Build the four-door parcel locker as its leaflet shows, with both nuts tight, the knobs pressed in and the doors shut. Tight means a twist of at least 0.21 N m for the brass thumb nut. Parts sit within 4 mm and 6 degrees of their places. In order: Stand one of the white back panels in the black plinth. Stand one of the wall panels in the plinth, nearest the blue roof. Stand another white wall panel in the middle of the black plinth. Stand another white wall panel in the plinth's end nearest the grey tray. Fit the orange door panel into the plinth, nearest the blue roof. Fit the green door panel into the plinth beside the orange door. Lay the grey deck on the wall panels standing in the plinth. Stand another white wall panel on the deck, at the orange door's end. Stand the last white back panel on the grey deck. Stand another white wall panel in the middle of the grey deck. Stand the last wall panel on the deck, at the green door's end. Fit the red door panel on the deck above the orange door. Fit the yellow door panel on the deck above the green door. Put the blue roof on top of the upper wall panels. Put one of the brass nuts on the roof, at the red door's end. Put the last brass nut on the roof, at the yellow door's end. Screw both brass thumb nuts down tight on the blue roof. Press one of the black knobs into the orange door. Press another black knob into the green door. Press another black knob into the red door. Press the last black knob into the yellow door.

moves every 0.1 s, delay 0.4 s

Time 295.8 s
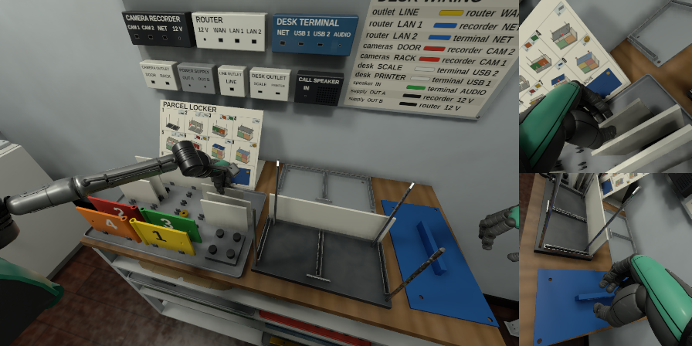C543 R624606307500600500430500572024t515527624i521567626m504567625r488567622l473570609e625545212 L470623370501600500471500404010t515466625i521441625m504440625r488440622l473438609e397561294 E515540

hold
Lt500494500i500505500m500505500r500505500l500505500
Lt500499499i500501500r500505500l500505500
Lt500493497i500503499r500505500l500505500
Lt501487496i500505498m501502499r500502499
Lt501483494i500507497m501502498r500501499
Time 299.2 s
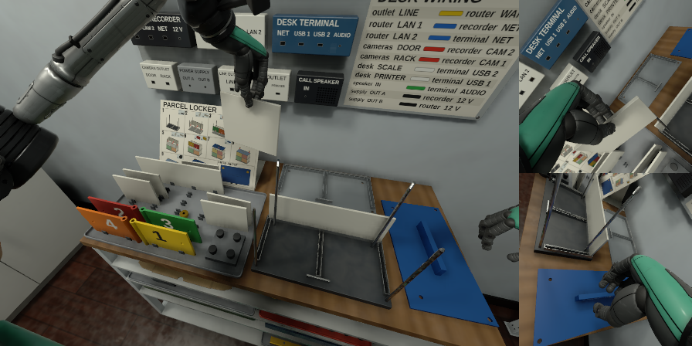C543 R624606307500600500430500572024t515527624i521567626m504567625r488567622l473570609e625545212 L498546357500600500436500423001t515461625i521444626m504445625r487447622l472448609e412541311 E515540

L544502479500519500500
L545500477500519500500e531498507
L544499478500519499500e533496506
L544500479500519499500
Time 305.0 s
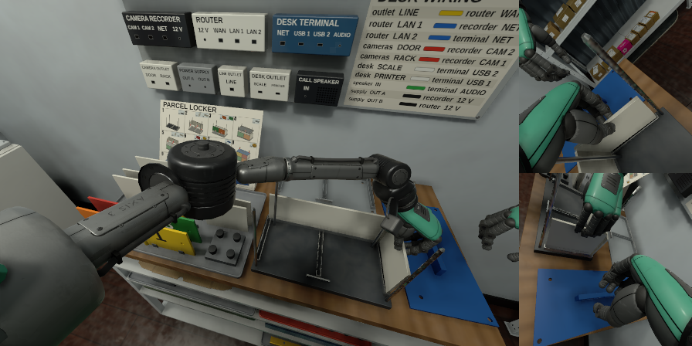C543 R624606307500600500430500572024t515527624i521567626m504567625r488567622l473570609e625545212 L581616315502600504408501540001t515461625i521444626m504445625r487447622l472448609e478555309 E515540

L501502503t500487495i499510496r501502499
L500503503498500500500
L500504502498500500500
L500503502
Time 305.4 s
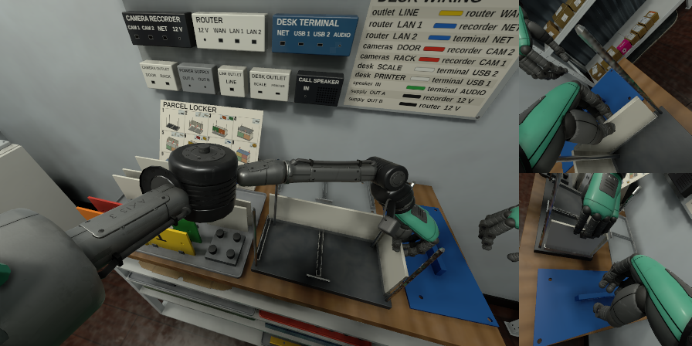C543 R624606307500600500430500572024t515527624i521567626m504567625r488567622l473570609e625545212 L581618315502600502408501540001t515461625i521444626m504445625r487447622l472448609e479556309 E515540

hold
L500502500i500509497m500502499r500501500
hold
hold
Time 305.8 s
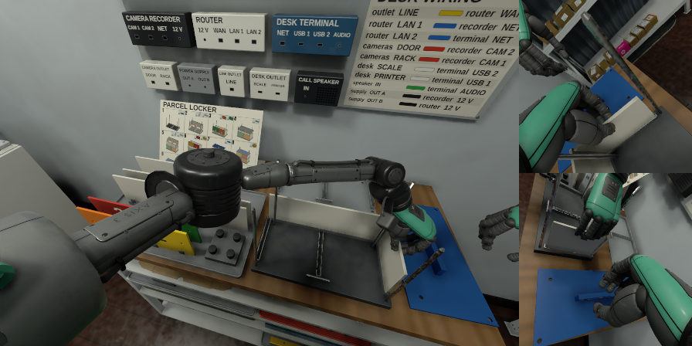C543 R624606307500600500430500572024t515527624i521567626m504567625r488567622l473570609e625545212 L582619316501600499408502540001t515461625i520444625m504446625r488448621l472448609e481557307 E515540

L500500500
hold
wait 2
L500499500
hold
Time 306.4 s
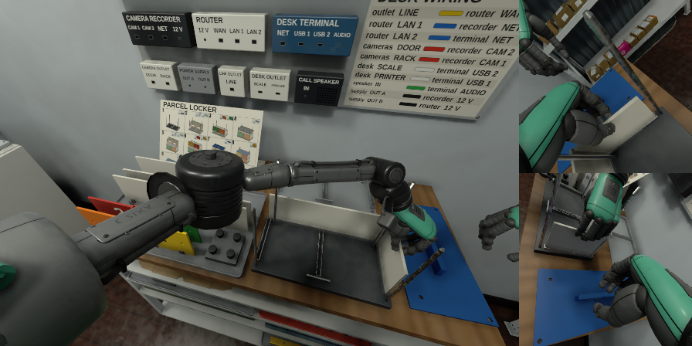C543 R624606307500600500430500572024t515527624i521567626m504567625r488567622l473570609e625545212 L582619316501600499408502540001t515461625i520444626m504445625r488447622l472448609e481557307 E515540

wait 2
L500500500t500490497i500507497m500502499
Lt500497499i500502499m500501500r500501500
Lt500501500i500499500m500499500r500499500l500499500
Lt500501500i500499500m500498500r500498500l500498500
Lt500501500i500498500m500498500r500497500l500497500
Lt500502500i500498500m500497500r500497500l500497500
Lt500506500i500494500m500494500r500493500l500494500
Lt500510500i500491500m500490500r500492499l499489500
Li500493500r500491500l499488500
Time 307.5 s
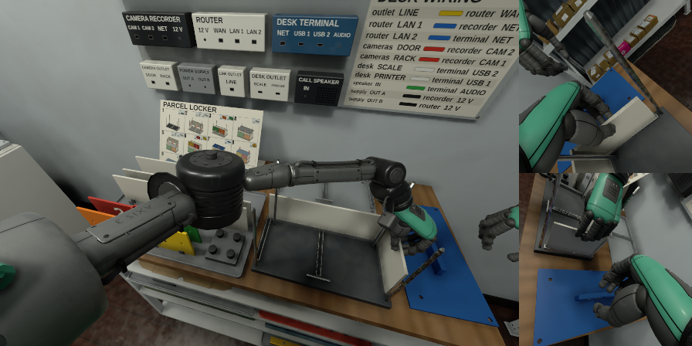C543 R624606307500600500430500572024t515527624i521567626m504567625r488567622l473570609e625545212 L582619316501600499408502540004t515463625i520443626m504444625r488446622l472447609e481557307 E515540

Lr500493500l500492500
Ll501495500
hold
hold
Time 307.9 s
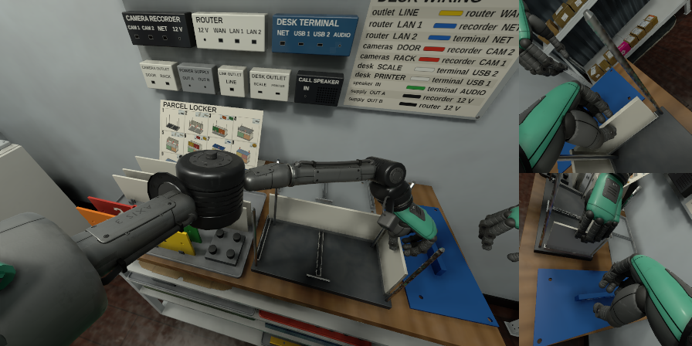C543 R624606307500600500430500572024t515527624i521567626m504567625r488567622l473570609e625545212 L582619316501600499408502540016t515468625i520437625m504438625r488440622l472440609e481557307 E515540

hold
hold
hold
hold
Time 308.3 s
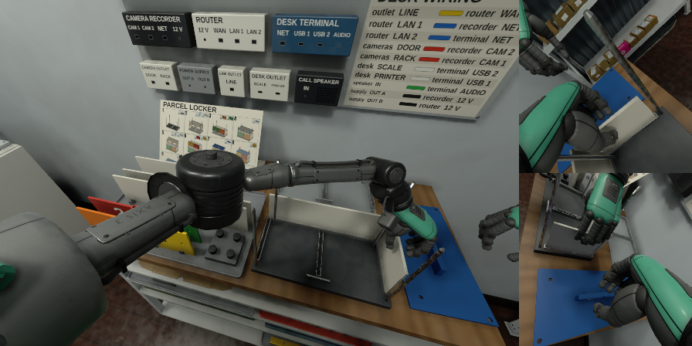C543 R624606307500600500430500572024t515527624i521567626m504567625r488567622l473570609e625545212 L582619316501600499408502540025t515473625i521433626m504433625r488433622l472431609e481557307 E515540

hold
L499499500
L499495500
L499489500
L499479500
L498470499
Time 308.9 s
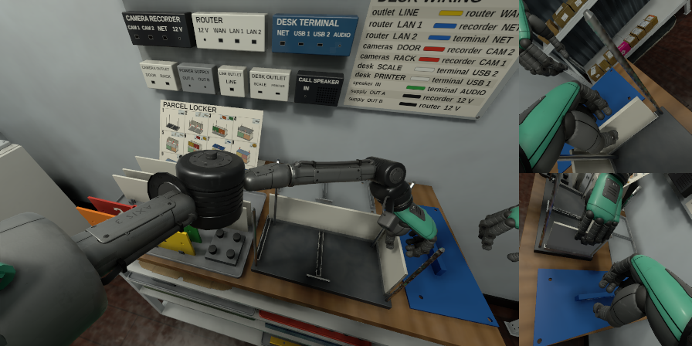C543 R624606307500600500430500572024t515527624i521567626m504567625r488567622l473570609e625545212 L582619316501600499408502540025t515473625i521433626m504433625r488433622l473431609e481557307 E515540

L499459499
L500450499e497474508
L501445499
L501445500
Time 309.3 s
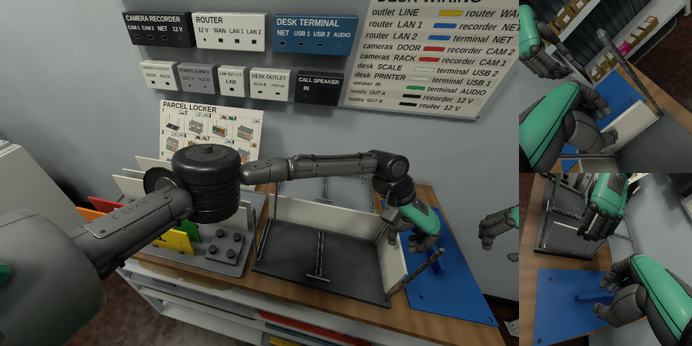C543 R624606307500600500430500572024t515527624i521567626m504567625r488567622l473570609e625545212 L582614316501600499408502540025t515473625i521433626m504433625r488433622l473431609e480556308 E515540

L500450500
L499456500e501473502
L499465500e501472501
L499473500
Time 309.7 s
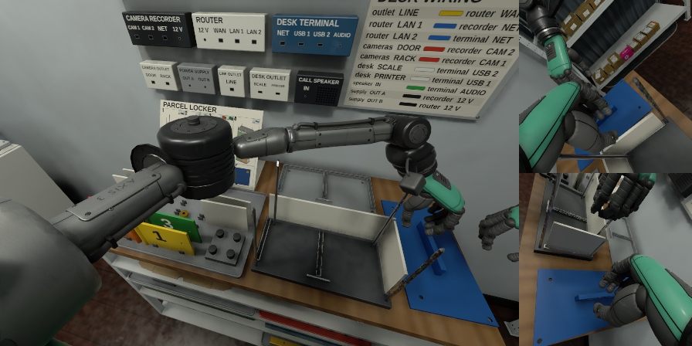C543 R624606307500600500430500572024t515527624i521567626m504567625r488567622l473570609e625545212 L582594316501600499408502539025t515473625i521433626m504433625r488433622l473431609e478546311 E515540

L499486500
L500495500
hold
hold
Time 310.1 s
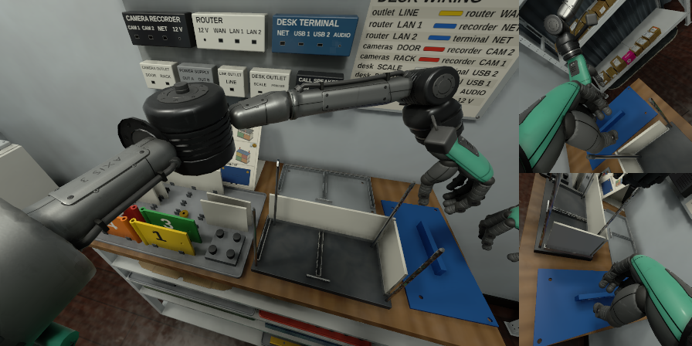C543 R624606307500600500430500572024t515527624i521567626m504567625r488567622l473570609e625546212 L582577316501600499408502540025t515473625i521433626m504433625r488433622l473431609e478536312 E515540

L492499503500497500500t500495500i500503500m500503500r500503500l500503500
L484499506500493500500t500493500i500506500m500505500r500505500l500505500
L475499511500489500500m500505500l500505500
L469499513500487501500t500498500r500505500l500505500e464492512
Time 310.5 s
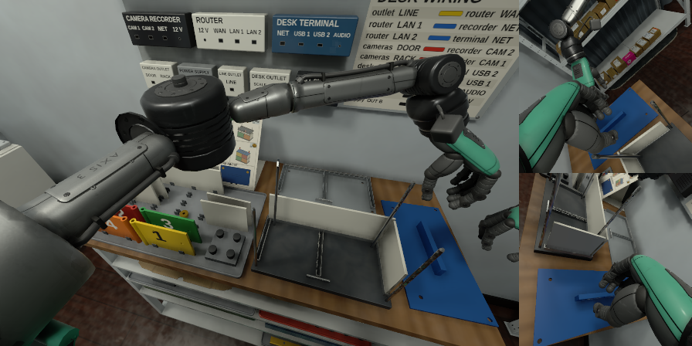C543 R624606307500600500430500572024t515527624i521567626m504567625r488567622l473570609e625546212 L582575316501600499408502540025t515473625i521433626m504433625r488433622l473431609e478534312 E515540

L464499516500484501500t500494498i500503499e458490511
L461500517500483500500t500499500i501502500m500502500r500502500e455490509
L459500518500482500500e454491506
L457500518499481500500e455491503
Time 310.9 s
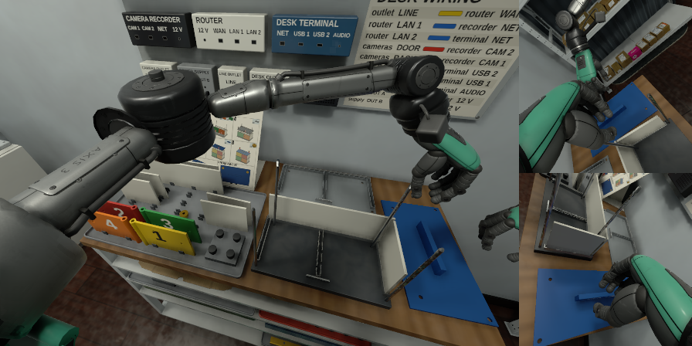C542 R624606307500600500430500572024t515527624i521567626m504567625r488567622l473570609e625546212 L574575319501600499404501529014t515467625i520439626m504438625r488437622l472436609e471533315 E515540

L457500517499481501500e457491500
L458500517500481501500e458489498
L458499517500481501500
L458497517500481501500
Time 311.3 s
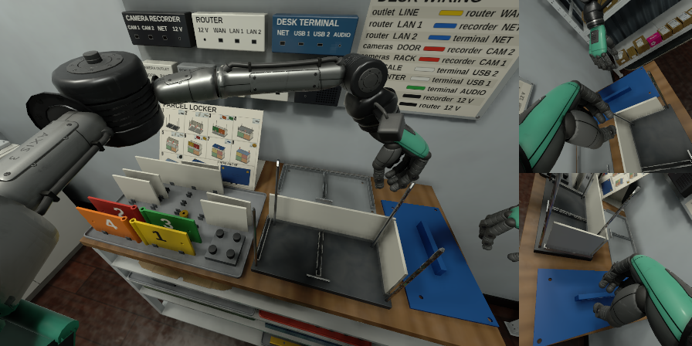C543 R624606307500600500430500572024t515527624i521567626m504567625r488567622l473570609e625545212 L559574326501600500400501505010t515466625i521441626m504440625r488440622l472438609e453529319 E515540

L457499517500482501500
L457499518500482501500
L457499518500481500500e465494487
L457500517500481500500
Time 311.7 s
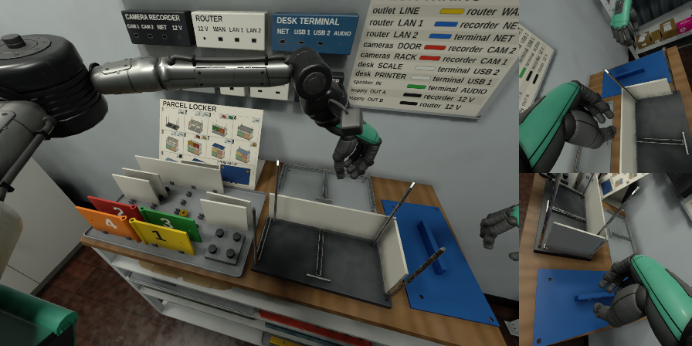C543 R624605307500600500430500572024t515527624i521567626m504567625r488567622l473570609e625545212 L541574333501600499403501478011t515466625i521441626m504440625r488440622l472438609e435525318 E515540

L457500517500482501500
L458501517499482501500
L458500518500481501500
L457500519500481501500
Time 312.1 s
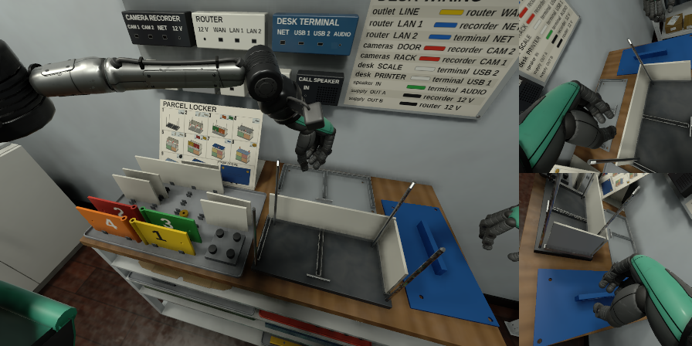C543 R624606307500600500430500572024t515527624i521567626m504567625r488567622l473570609e625546212 L524574341501600500412501453011t515466625i521441626m504440625r488440622l472438609e420524314 E515540

L457499519500481501500
L457499518500481501500e479501484
L458499517500481501500e480501484
L460501516500482501500e484502486
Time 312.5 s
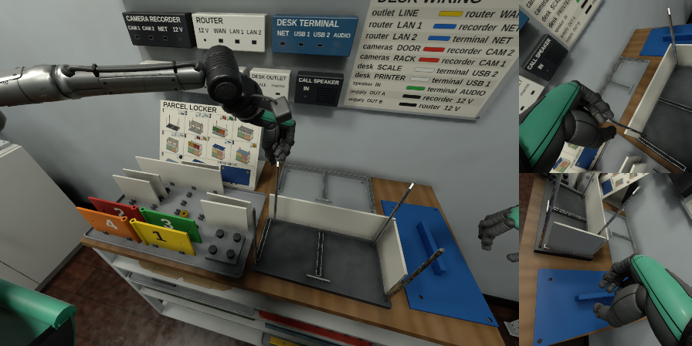C542 R624606307500600500430500572024t515527624i521567626m504567625r488567622l473570609e625546212 L506574348501600500427501431011t515466625i521441626m504440625r488440622l472438609e408524308 E515540

L466507514500482501500e487504489
L471515513500482501500e492504493
L476529512500488501500
L480542511500494500500
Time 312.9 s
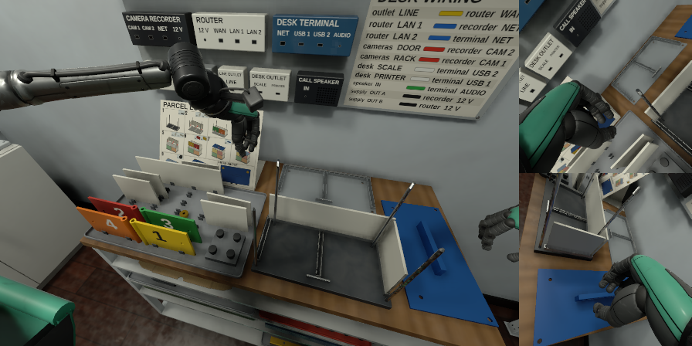C542 R624606307500600500430500572024t515527624i521567626m504567625r488567622l473570609e625546212 L489574356501600500448500414011t515466625i521441626m504440625r488440622l472438609e398525301 E515540

L487552507
L494554503
L499550500
L501544498e504510505
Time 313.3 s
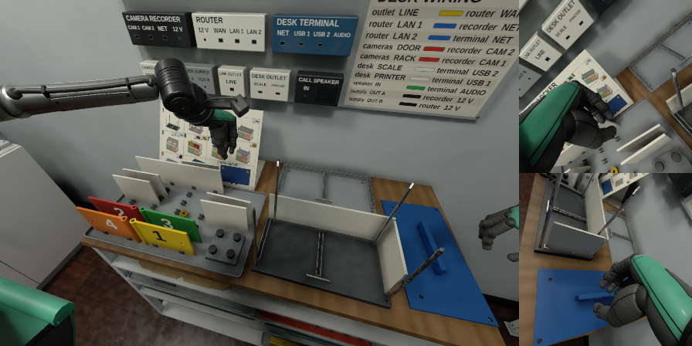C543 R624606307500600500430500572024t515527624i521567626m504567625r488567622l473570609e625545212 L478582361500600500466500406011t515466625i521441626m504440625r488440622l472438609e394528298 E515540

L501537497e505508505
L500531498e504508504
L500524499e503507503
L500517500
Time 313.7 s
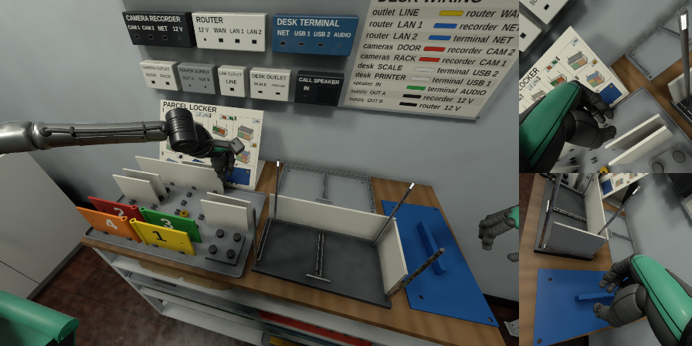C543 R624606307500600500430500572024t515527624i521567626m504567625r488567622l473570609e625545212 L475603362500600499467499405010t515466625i521441626m504440625r488440622l472438609e394534298 E515540

L500508501
hold
hold
hold
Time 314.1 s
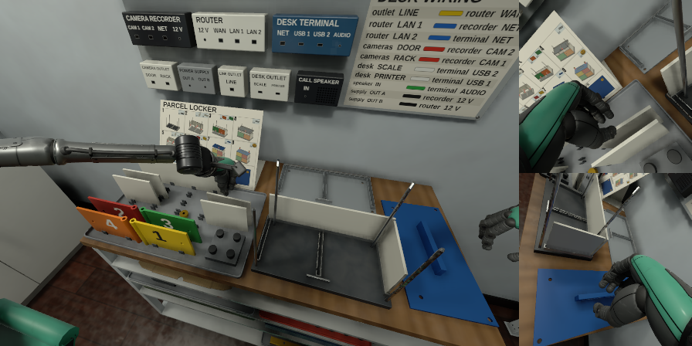C543 R624606307500600500430500572024t515527624i521567626m504567625r488567622l473570609e625545212 L475615362500600500467500406011t515466625i521441626m504440625r488440622l472438609e396537300 E515540

hold
L500500500
L499502499
L499503499
L499504499
L499504499
